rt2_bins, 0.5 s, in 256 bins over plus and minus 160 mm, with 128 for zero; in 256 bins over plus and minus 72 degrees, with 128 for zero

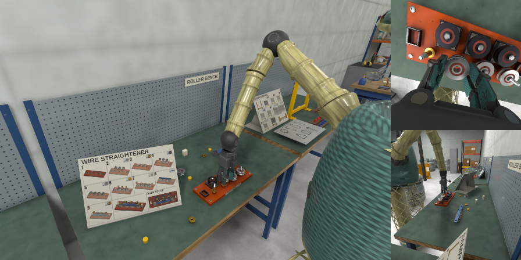R 537 -230 85, 0 -1 -100, -35 -94 1, 48. Base. Camera 290 603 808, 41 -79 -46, -88 -47 2

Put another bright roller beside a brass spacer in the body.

0 129 128 104 128 128 128 168 128 128 128
